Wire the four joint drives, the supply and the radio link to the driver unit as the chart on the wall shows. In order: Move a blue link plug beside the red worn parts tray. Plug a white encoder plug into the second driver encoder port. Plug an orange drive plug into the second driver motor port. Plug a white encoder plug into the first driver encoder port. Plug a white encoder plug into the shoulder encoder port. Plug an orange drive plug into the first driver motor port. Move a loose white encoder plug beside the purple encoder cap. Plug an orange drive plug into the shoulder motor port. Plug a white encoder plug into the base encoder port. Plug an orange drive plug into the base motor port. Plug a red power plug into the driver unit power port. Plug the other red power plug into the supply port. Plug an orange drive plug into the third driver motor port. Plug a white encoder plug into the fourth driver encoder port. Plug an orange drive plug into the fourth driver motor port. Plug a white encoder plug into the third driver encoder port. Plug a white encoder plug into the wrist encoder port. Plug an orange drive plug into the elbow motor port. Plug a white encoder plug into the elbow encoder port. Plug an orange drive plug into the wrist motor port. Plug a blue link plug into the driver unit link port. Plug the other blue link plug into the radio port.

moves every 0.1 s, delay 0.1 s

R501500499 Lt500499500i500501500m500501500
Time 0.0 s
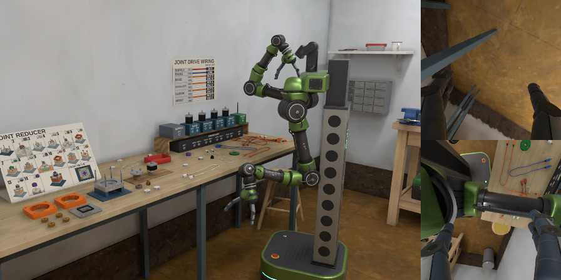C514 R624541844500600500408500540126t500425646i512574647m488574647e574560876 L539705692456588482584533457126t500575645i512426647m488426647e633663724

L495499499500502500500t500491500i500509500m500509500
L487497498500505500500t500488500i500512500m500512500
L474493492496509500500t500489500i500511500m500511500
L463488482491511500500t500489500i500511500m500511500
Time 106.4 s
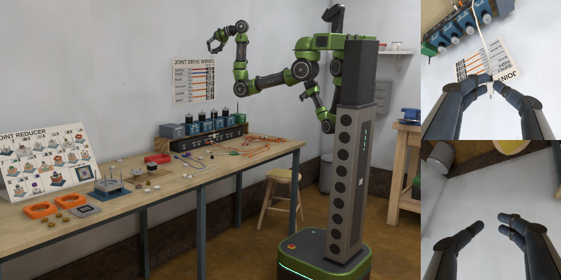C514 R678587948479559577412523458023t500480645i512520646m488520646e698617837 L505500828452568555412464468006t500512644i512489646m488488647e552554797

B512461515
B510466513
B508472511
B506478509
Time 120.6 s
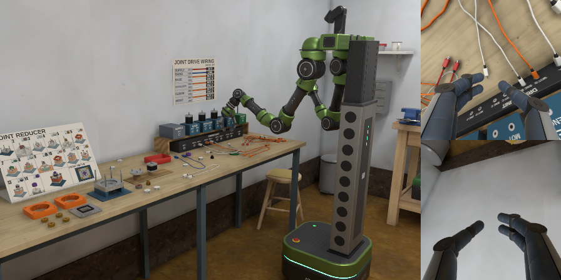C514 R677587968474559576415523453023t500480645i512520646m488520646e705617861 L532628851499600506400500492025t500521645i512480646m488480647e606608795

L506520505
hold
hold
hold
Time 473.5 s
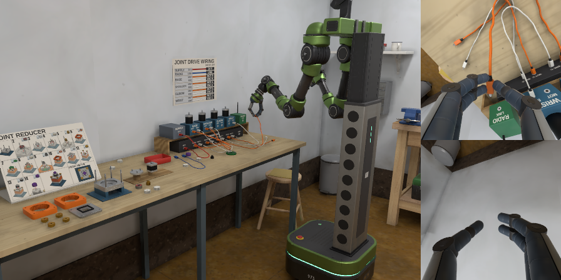C514 R695567974479559578412523458025t500479645i512520646m488520646e717598866 L579607888496599511403499476006t500511645i512488646m488488647e629588814

L457489454499483499500
L454496456499483499500
L452502458499484499500
L451507460499484499500
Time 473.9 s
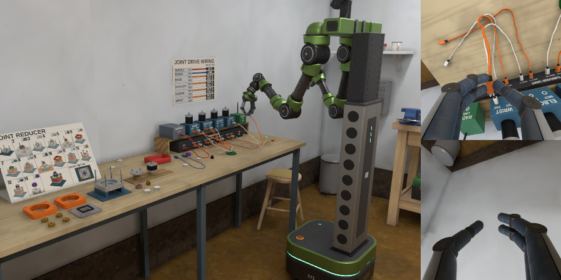C514 R695567974479559578412523458025t500479645i512520646m488520646e717598866 L563604872495599510410500456006t500511645i512488646m488488647e623589810

L450511462498484500500
L449516467497484499500
L448521474497485498500
L450527487496488497500
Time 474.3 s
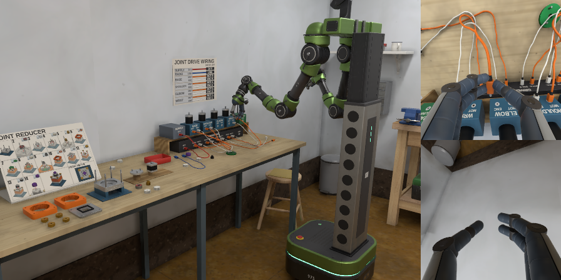C514 R695567974479559578412523458025t500479645i512520646m488520646e717598866 L544609859496600506421500439006t500511645i512488646m488488647e616587808

L454532500495491496500
L465531509496494497500
L475525513
L488515510
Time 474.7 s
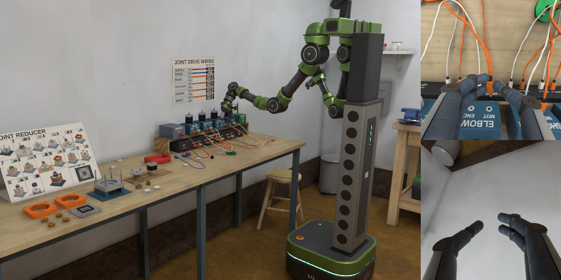C514 R695567974479559578412523458025t500479645i512520646m488520646e717598866 L529620859500600500428501430006t500511645i512488646m488488647e604580812

hold
hold
hold
hold
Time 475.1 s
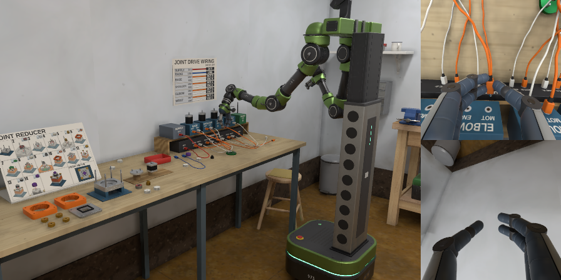C514 R695567974479559578412523458025t500479645i512520646m488520646e717598866 L526622861500600501428500430006t500511645i512488646m488488647e602577815

hold
hold
hold
L500499500
hold
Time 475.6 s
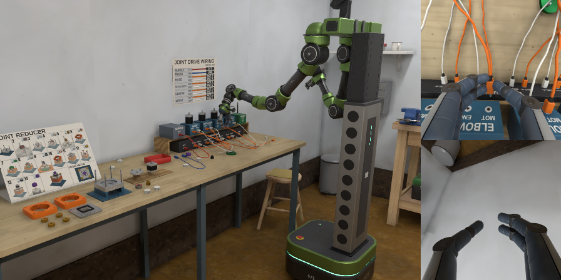C514 R695567974479559578412523458025t500479645i512520646m488520646e717598866 L526623862500600501428500430006t500511645i512488646m488488647e602578815

hold
hold
L499499501500501500500
L496499504
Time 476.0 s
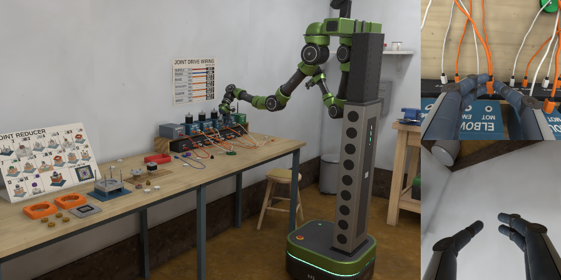C514 R695567974479559578412523458025t500479645i512520646m488520646e717598866 L526623862500600501428500430006t500511645i512488646m488488647e602577815

L493499508501502501500
L490499510501502501500
L490499510501502501500
L491498508
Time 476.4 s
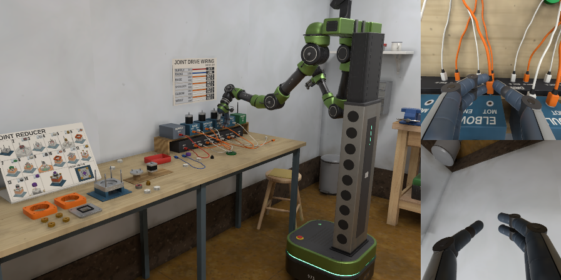C514 R695567974479559578412523458025t500479645i512520646m488520646e717598866 L523622865499600501427500432006t500511645i512488646m488488647e600575817

L494499505501501501500
L495499504
L497499503501500501500
L497499503501500501500
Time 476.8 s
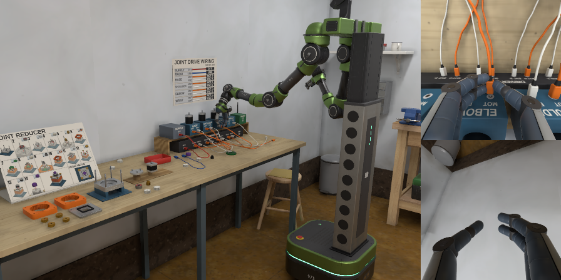C514 R695567974479559578412523458025t500479645i512520646m488520646e717598866 L521622867498600502426500433006t500511645i512488646m488488647e598572819

hold
L498499501501500501500
hold
hold
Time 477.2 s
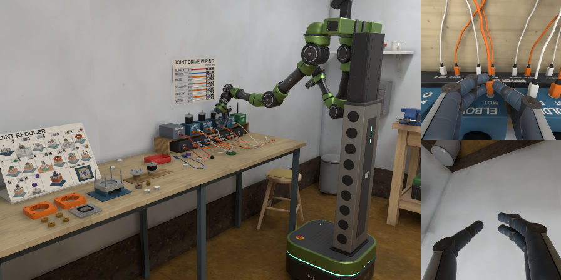C514 R695567974479559578412523458025t500479645i512520646m488520646e717598866 L520622868498600503426500433006t500511645i512488646m488488647e597572819

hold
L497499502503500502500
L496498503504500504500t500486493i500511495m500514494
L495498504505500504500
L494498505504500504500
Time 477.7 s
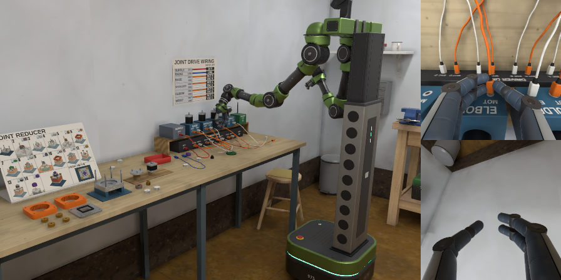C514 R695567974479559578412523458025t500479645i512520646m488520646e717598866 L520623868495600505426500433006t500511644i512488646m488487647e598573818

L493498506
L492497507
L494497505
L495496505
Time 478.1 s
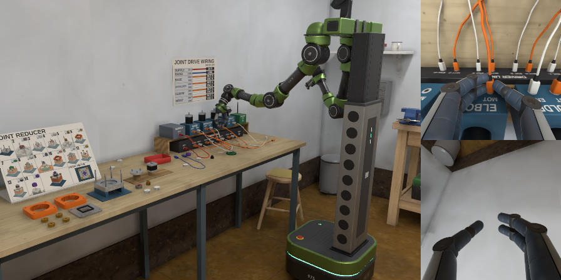C514 R695567974479559578412523458025t500479645i512520646m488520646e717598866 L519623869494600507426500433006t500511644i512488646m488487647e598573818

L495497504
L495498504
L497499502
L499499501
L500499500
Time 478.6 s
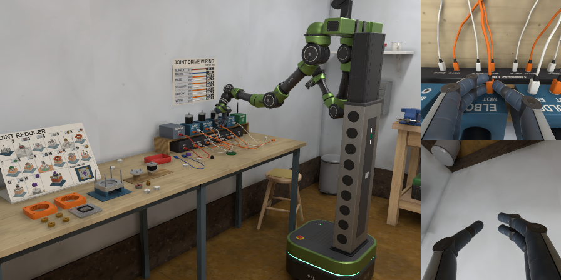C514 R695567974479559578412523458025t500479645i512520646m488520646e716598866 L519623869493600507426500433006t500511644i512488645m488487647e598573818

L501500499
hold
hold
hold
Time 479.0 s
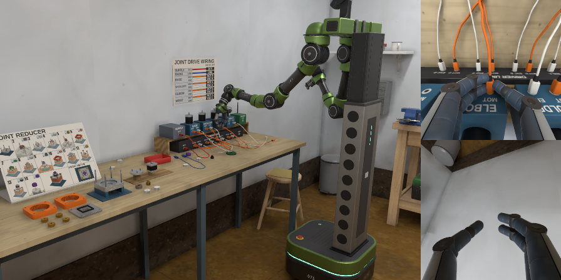C514 R695567974479559578412523458025t500479645i512520646m488520646e717598866 L519623869493599508426500433006t500511644i512488645m488487647e599574817

Lt500488495i500509497m500513495
Lt500497498i500502499m500505497
Lt500507501i500495501m500496499
Lt500510501i500492501m500493499
Lt500510501i500491501m500493500
Lt500506501i500494501
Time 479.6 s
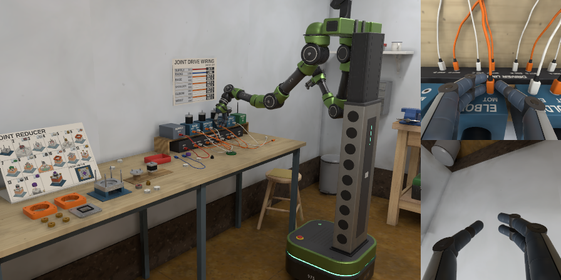C514 R695567974479559578412523458025t500479645i512520646m488520646e717598866 L519623869493599508426500433018t500518645i512483646m488483646e599574817

Lt500502500i500498500
Lm500499500
L504494497
L508485493
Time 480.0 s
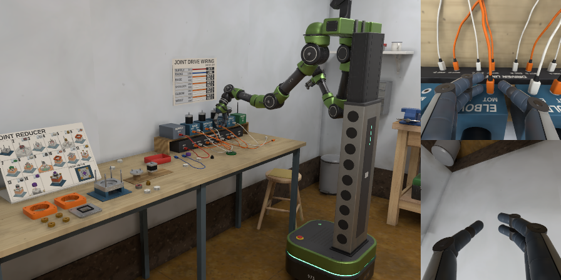C514 R695567974479559578412523458025t500479645i512520646m488520646e717598866 L519623869493599508426500433025t500521645i512480646m488480646e599574817

L516477486500503500500
L525472477500508500500
L536472475499512500500
L546476480499514499500
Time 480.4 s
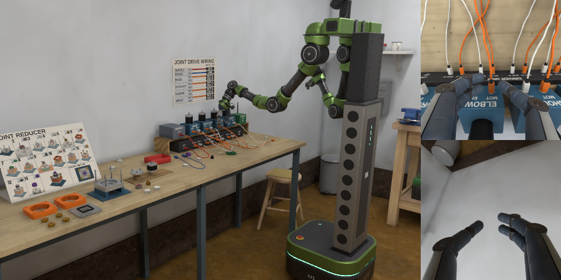C514 R695567974479559578412523458025t500479645i512520646m488520646e717598866 L525615863493599509422500437025t500521645i512480646m488480646e603579813

L553484494499515499500
L555492510498516499500
L554498523498516499500
L552503530498516499500
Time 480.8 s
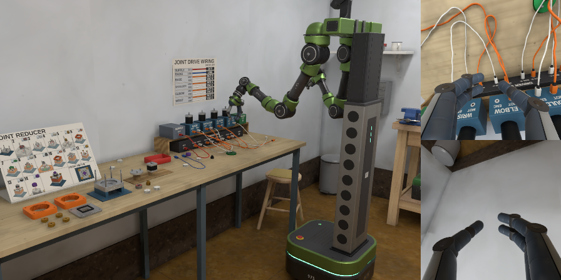C514 R695567974479559578412523458025t500479645i512520646m488520646e717598866 L544609862495600508412499453025t500521645i512480646m488480646e614587807

L551506533499516499500
L550510534499516499500
L548513534500516499500
L547517533500516499500
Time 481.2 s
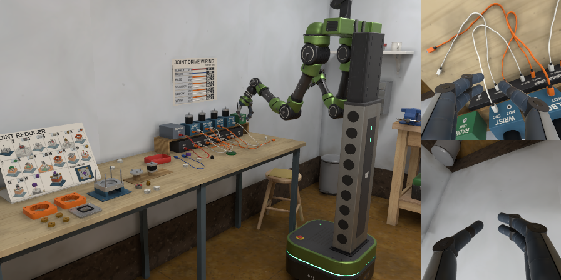C514 R695567974479559578412523458025t500479645i512520646m488520646e717598866 L563612875497600507404499472025t500521645i512480646m488480646e623589808

L546520532500516499500
L546522532499516500500
L545525531499515500500
L544527531499515499500
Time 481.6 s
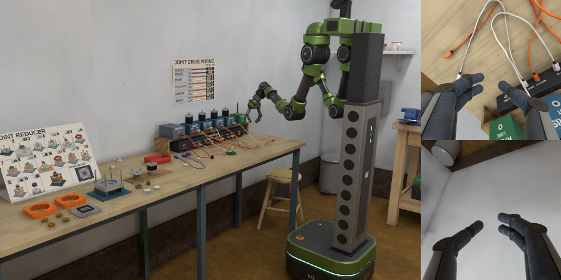C514 R695567974479559578412523458025t500479645i512520646m488520646e717598866 L579619887499600506400499491025t500521645i512480646m488480646e629591809

L543529530500515499500
L542529529500516499500
L538526526500513500500
L531520521500509500500
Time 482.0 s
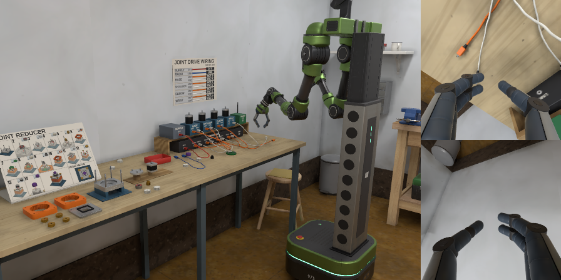C514 R695567974479559578412523458025t500479645i512520646m488520646e717598866 L595630898500600505401500511025t500521645i512480646m488480646e635590811

L521513514
L511506507501502499500
hold
hold
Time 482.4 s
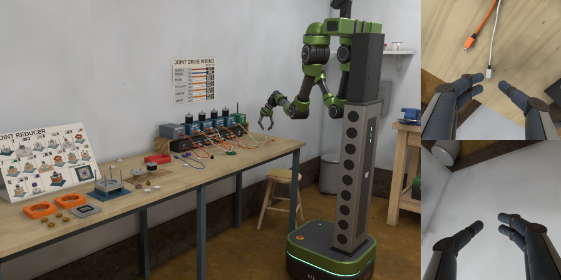C514 R695567974479559577412523458025t500479645i512520646m488520646e717598866 L602635903501600505401500517025t500521645i512480646m488480646e637590813

hold
L500500498
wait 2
L500500498
hold
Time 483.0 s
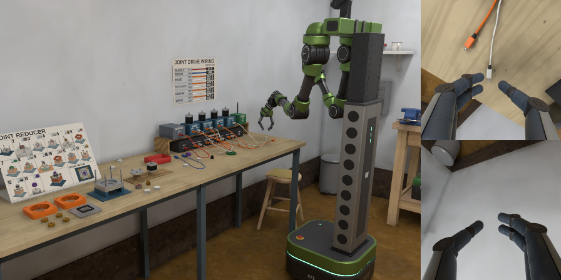C514 R695567974479559578412523458025t500479645i512520646m488520646e717598866 L602635903501600505401500517025t500521645i512480646m488480646e637590813

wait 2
L501506498
L502514498
L502524498
L502528498
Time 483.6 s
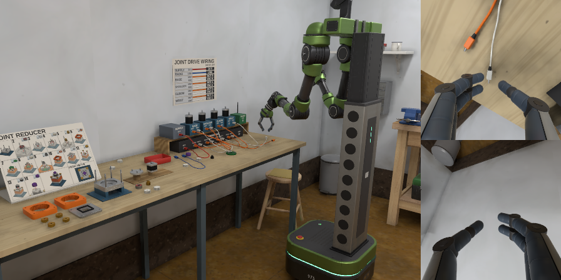C514 R695567974479559578412523458025t500479645i512520646m488520646e717598866 L603638903501600505401500517025t500521645i512480646m488480646e637590813

L502527498
L501522498
L500516499
L500511499
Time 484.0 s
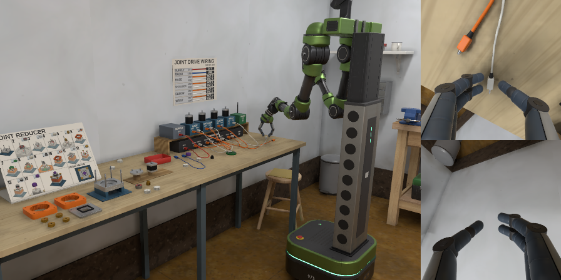C514 R695567974479559577412523458025t500479645i512520646m488520646e717598866 L603647902501600505401500517025t500521645i512480646m488480646e638590812

L500507499
L500504499
hold
hold
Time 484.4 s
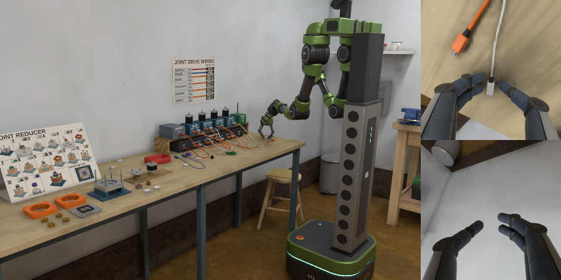C514 R695567974479559578412523458025t500479645i512520646m488520646e717598866 L603650903501600505401500517025t500521645i512480646m488480646e637590812

Lt500497499i500502499m500503499
Lt500491497i500506498m500507498
Lt500487495i500510497m500510497
Lt500489496
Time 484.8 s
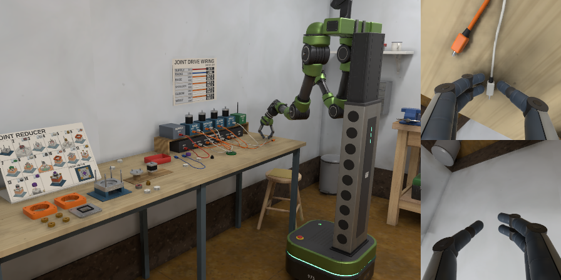C514 R695567974479559577412523458025t500479645i512520646m488520646e717598866 L603651903501600505401500517016t500516644i512483645m488483645e637590812

Lt500494498i500505499m500505499
L500499498t500500501i500501501m500502500
hold
Lt500499501
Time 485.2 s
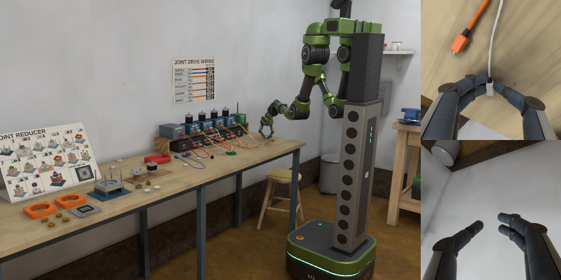C514 R695567974479559578412523458025t500479645i512520646m488520646e717598866 L603651903501600505401500517009t500512642i512487645m488486645e638590812

Li500502500
Lt500497500m500503500
Lt500497499
Lt500496499i500503500
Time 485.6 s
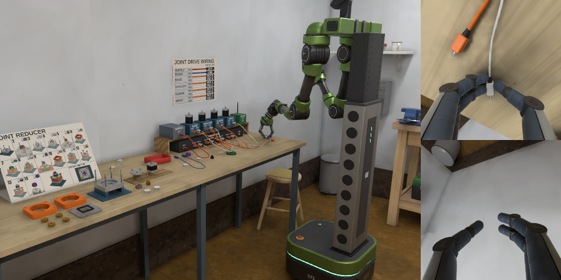C514 R695567974479559578412523458025t500479645i512520646m488520646e717598866 L603651903501600505401500517009t500513644i512487645m488486645e637590812

Lm500504499
hold
Li500504499m500505499
L500501499500500501500t500496499
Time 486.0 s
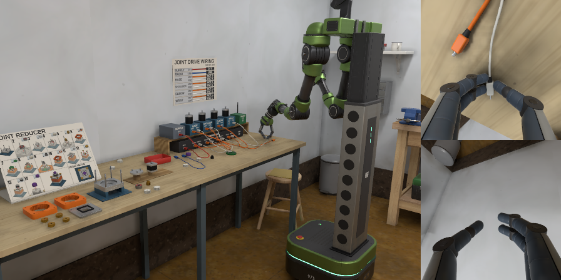C514 R695567974479559578412523458025t500479645i512520646m488520646e717598866 L603651902501600505401500517008t500512644i512488645m488487646e637590812

hold
hold
hold
L500491499t500491496i500507498m500508497
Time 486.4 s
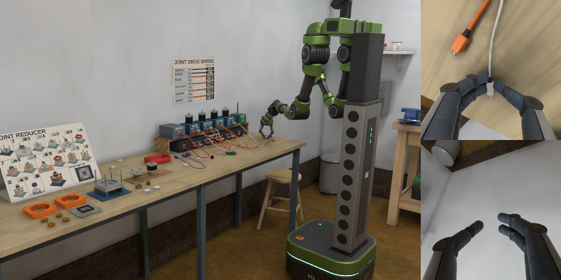C514 R695567974479559578412523458025t500479645i512520646m488520646e717598866 L603651903500600505401500517008t500512644i512488645m488487646e638590812

L500480498t500489495i500509497m500510496
L499464498501498500500t500489495
L498453497501497500500
L495446494502494501500
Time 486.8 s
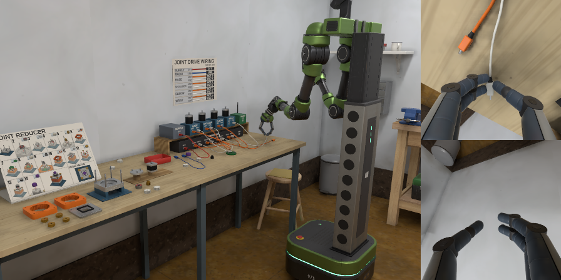C514 R695567974479559577412523458025t500479645i512520646m488520646e717598866 L603642902500600506401500515006t500511643i512489645m488487646e638590812

L491443491503491501500
L484445485504488501500
L478447481505486501500
L472453476504484501500
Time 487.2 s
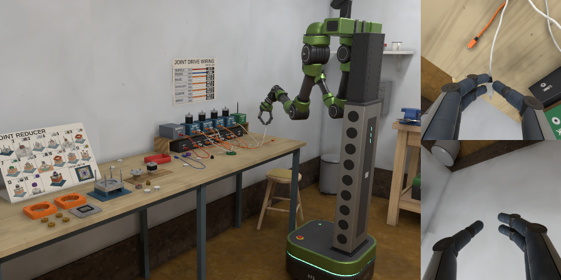C514 R695567974479559578412523458025t500479645i512520646m488520646e717598866 L599622899498599510400498504006t500511643i512489645m488487646e637590812

L467458472504483500500
L462465469503482500500
L458472467502482500500
L455480465501482500500
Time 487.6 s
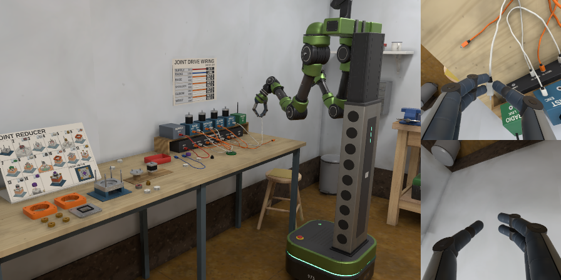C514 R695567974479559578412523458025t500479645i512520646m488520646e717598866 L586608889495599514402498482006t500511643i512489645m488487646e633590811

L453487464500482499500
L452495464499481499500
L451501465498481499500
L451507466498481499500
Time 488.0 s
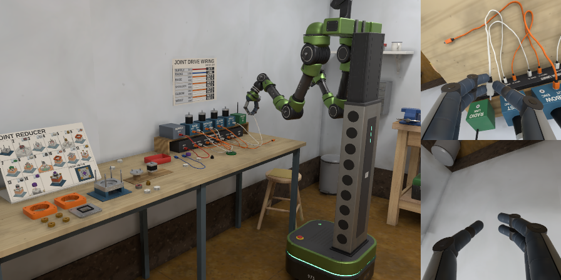C514 R695567974479559578412523458025t500479645i512520646m488520646e717598866 L569604877493599513409499460006t500511643i512489645m488487646e626589810

L451511468498481498500
L450516473497482498500
L450521479496484497500
L452528490494487496500
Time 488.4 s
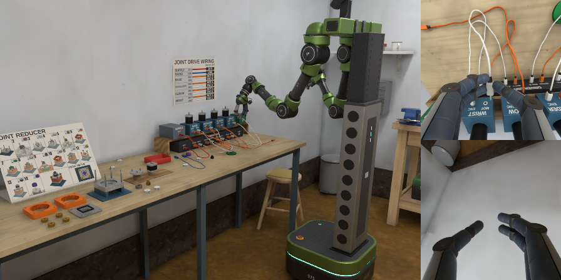C514 R695567974479559578412523458025t500479645i512520646m488520646e717598866 L551609867494599509420500440006t500511643i512489645m488487646e618587810

L457532501493489495500
L467530509494493496500
L478524512
L489514508
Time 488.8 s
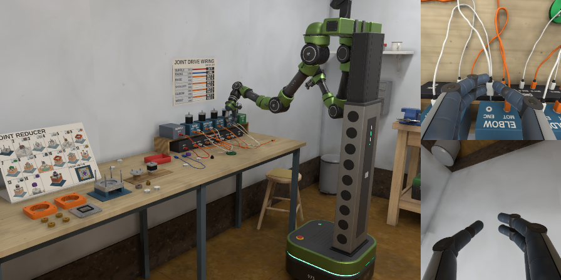C514 R695567974479559578412523458025t500479645i512520646m488520646e717598866 L536620867499600500428500430006t500511643i512489645m488487646e607580816

hold
L500500500
hold
hold
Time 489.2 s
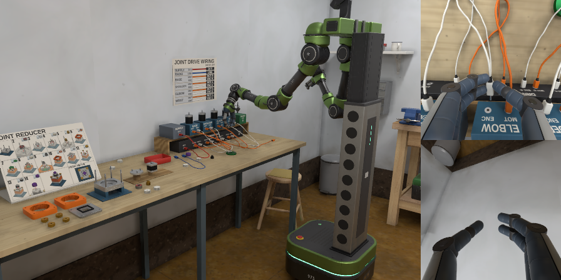C514 R695567974479559578412523458025t500479645i512520646m488520646e717598866 L534622869499600500429499430006t500511643i512489645m488487646e605578818

hold
hold
L501499500
L501498500
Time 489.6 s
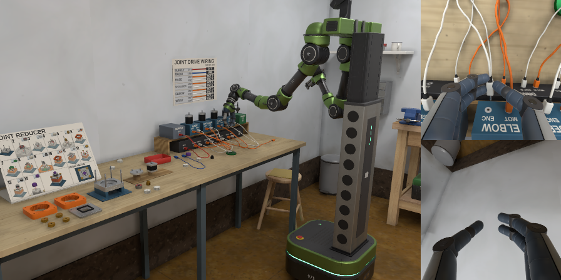C514 R695567974479559578412523458025t500479645i512520646m488520646e717598866 L534622869499600500428499430006t500511643i512489645m488487646e605578818

hold
L500499500
hold
hold
